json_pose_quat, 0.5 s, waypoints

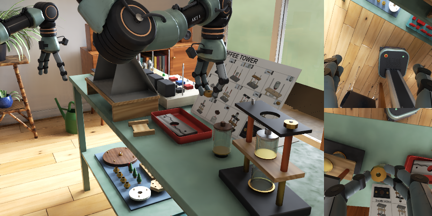R 458 -430 241, 0 0 -100, 24 97 1, 21, tips 0 -20 145, 12 19 146, -12 17 146. L 389 238 193, 0 0 -100, 0 -100 0, 126, tips 0 75 145, 12 -74 147, -12 -74 147. Base. Camera -304 -889 525, 72 60 -36, 64 -77 0
{"right": {"position": [0.458, -0.430, 0.241], "rotation": [0.001, 0.120, 0.993, 0.003], "gripper": 0.021, "thumb": [0.000, -0.020, 0.145], "index": [0.012, 0.019, 0.146], "middle": [-0.012, 0.017, 0.146]}, "left": {"position": [0.389, 0.238, 0.193], "rotation": [0.001, -1.000, 0.000, 0.001], "gripper": 0.126, "thumb": [0.000, 0.075, 0.145], "index": [0.012, -0.074, 0.147], "middle": [-0.012, -0.074, 0.147]}, "base": [0.000, 0.000, 0.000]}

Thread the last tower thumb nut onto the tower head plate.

{"right": {"position": [0.463, -0.473, 0.262], "rotation": [0.001, -0.057, 0.998, 0.001], "gripper": 0.006, "thumb": [0.000, -0.006, 0.139], "index": [0.012, 0.008, 0.142], "middle": [-0.012, 0.008, 0.143]}}
